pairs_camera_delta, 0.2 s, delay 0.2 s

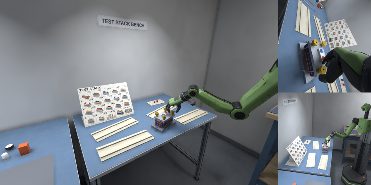R 255 140 955, 6 76 65, -98 -6 16, 36, tips 15 21 124, 24 72 125, 6 72 125, -10 40 66. Base. Camera 559, 1 -95 -32

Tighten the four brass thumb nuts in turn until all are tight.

position x=+0 y=+7 z=+2 rotation rx=-0.2 ry=+0.0 rz=+0.0 thumb thumb_x=+0 thumb_y=+0 thumb_z=+0 index index_x=+0 index_y=+0 index_z=+1 middle middle_x=+0 middle_y=+0 middle_z=+0 ring ring_x=+0 ring_y=+0 ring_z=+0
